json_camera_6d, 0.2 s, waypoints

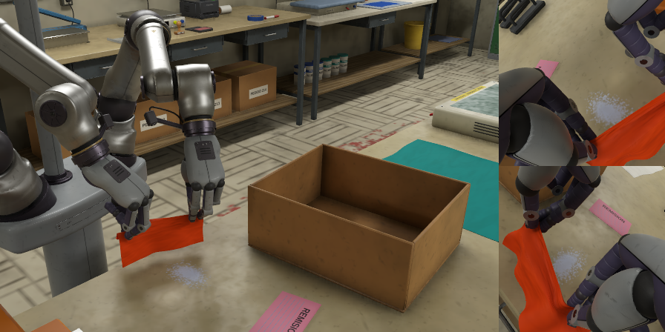R -220 115 986, -11 83 54, 90 31 -29, 0, tips 16 44 138, 23 59 139, 6 56 139, -11 28 71. L -106 91 1042, -12 85 52, -35 -52 78, 0, tips 17 -44 137, 23 -58 138, 5 -55 137, -11 -28 71. Camera 608, 0 -91 -42
{"right": {"position": [-0.220, 0.115, 0.986], "rotation": [0.412, -0.462, 0.786, 0.905, 0.309, -0.293], "gripper": 0.000, "thumb": [0.016, 0.044, 0.138], "index": [0.023, 0.059, 0.139], "middle": [0.006, 0.056, 0.139], "ring": [-0.011, 0.028, 0.071]}, "left": {"position": [-0.106, 0.091, 1.042], "rotation": [-0.930, 0.086, -0.358, -0.348, -0.522, 0.778], "gripper": 0.000, "thumb": [0.017, -0.044, 0.137], "index": [0.023, -0.058, 0.138], "middle": [0.005, -0.055, 0.137], "ring": [-0.011, -0.028, 0.071]}}

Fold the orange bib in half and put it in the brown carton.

{"right": {"position": [-0.212, 0.132, 0.978], "rotation": [0.410, -0.442, 0.798, 0.907, 0.292, -0.304], "gripper": 0.000, "thumb": [0.020, 0.076, 0.124], "index": [0.022, 0.041, 0.132], "middle": [0.005, 0.042, 0.130], "ring": [-0.011, 0.027, 0.071]}, "left": {"position": [-0.100, 0.106, 1.033], "rotation": [-0.930, 0.082, -0.359, -0.347, -0.521, 0.780], "gripper": 0.000, "thumb": [0.020, -0.072, 0.124], "index": [0.022, -0.042, 0.131], "middle": [0.005, -0.044, 0.131], "ring": [-0.011, -0.028, 0.071]}}
